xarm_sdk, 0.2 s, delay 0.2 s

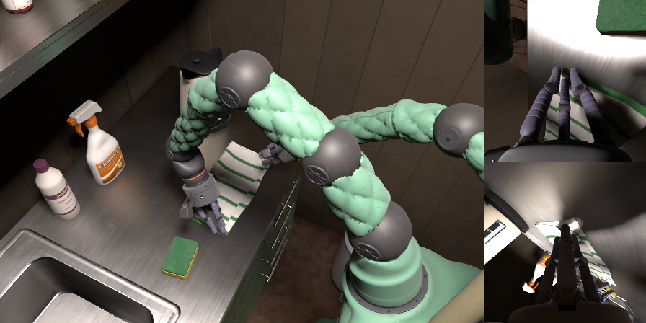R 314 527 935, 4 66 -75, -4 -75 -66, 19. L 40 541 932, -22 -50 -84, -63 73 -28, 18. Camera -424 252 1857, 58 28 -77, 44 -90 0
right.set_servo_cartesian([313.6, 526.6, 935.0, -138.8, -0.1, -3.3])
right.set_gripper_position(156)
left.set_servo_cartesian([40.0, 541.1, 931.5, -161.7, -28.3, -148.0])
left.set_gripper_position(151)

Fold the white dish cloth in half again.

right.set_servo_cartesian([316.1, 525.4, 937.8, -138.9, 0.0, -3.3])
left.set_servo_cartesian([37.2, 540.5, 935.7, -161.8, -28.4, -148.0])
